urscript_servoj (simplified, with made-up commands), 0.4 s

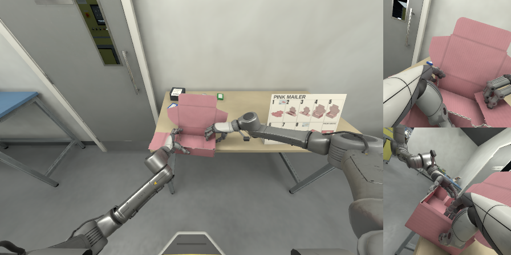R joints 53 54 -78 81 -34 37 88, 613 -121 56, 5 34 -94, 14 93 34, 40, tips 14 22 134, 25 78 136, 7 79 135, -11 76 131. L joints 9 20 -40 109 -16 -38 99, 602 35 57, 39 -74 -55, -92 -35 -17, 104, tips 8 20 128, 26 -125 126, 14 -129 124, -13 -130 123. Torso joints 816. Base. Head 0 45. Camera 134 -2 637, 71 0 -71, 0 -100 0
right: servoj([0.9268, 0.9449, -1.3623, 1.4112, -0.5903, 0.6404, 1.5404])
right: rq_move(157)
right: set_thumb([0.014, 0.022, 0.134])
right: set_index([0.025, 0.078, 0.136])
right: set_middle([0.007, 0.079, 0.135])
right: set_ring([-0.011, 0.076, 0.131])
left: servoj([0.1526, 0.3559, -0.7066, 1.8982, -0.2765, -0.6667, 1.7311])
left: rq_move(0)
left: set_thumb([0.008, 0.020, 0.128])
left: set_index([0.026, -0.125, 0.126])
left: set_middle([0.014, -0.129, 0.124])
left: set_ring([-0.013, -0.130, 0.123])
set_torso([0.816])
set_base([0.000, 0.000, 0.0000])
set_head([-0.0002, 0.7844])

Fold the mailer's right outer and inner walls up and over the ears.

right: servoj([1.0841, 0.9413, -1.5446, 1.4203, -0.7153, 0.5925, 1.7388])
right: rq_move(186)
right: set_thumb([0.013, 0.032, 0.133])
right: set_index([0.025, 0.075, 0.136])
right: set_middle([0.007, 0.077, 0.135])
right: set_ring([-0.011, 0.075, 0.131])
left: servoj([0.1633, 0.3662, -0.7122, 1.8923, -0.2286, -0.6751, 1.7400])
left: set_thumb([0.007, 0.019, 0.129])
left: set_index([0.024, -0.124, 0.126])
left: set_middle([0.006, -0.125, 0.126])
left: set_ring([-0.011, -0.123, 0.125])
set_base([0.000, 0.000, -0.0001])
